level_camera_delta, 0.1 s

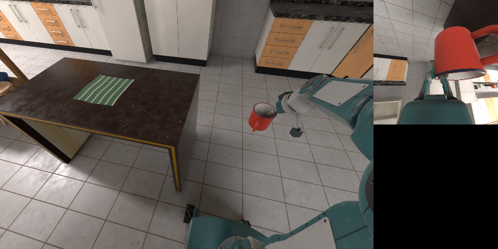R 328 420 414, -6 86 50, -99 1 -13, 5. Base. Camera 679, 0 77 64, 100 0 0

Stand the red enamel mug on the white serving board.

R500500500500500500495 B505455503
